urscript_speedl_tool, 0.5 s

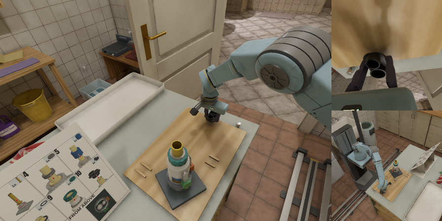R 138 556 553, 0 100 1, -80 0 60, 41. Camera 603, -6 68 73, 100 9 0

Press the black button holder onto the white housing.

speedl(in_tool([0.033, -0.018, -0.080, -0.01, 0.01, -0.58]), a=5)
rq_move(143)
